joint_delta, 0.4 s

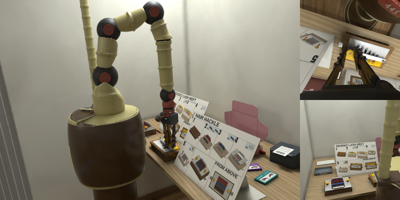R joints 3 12 52 116 163 0 163, 343 -18 86, 0 0 -100, -51 86 0, 26. Torso joints 344. Base. Camera 31 -1217 662, 17 95 -25, 98 -20 -9

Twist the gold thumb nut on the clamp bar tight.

R500511485508235502236512 B500500500
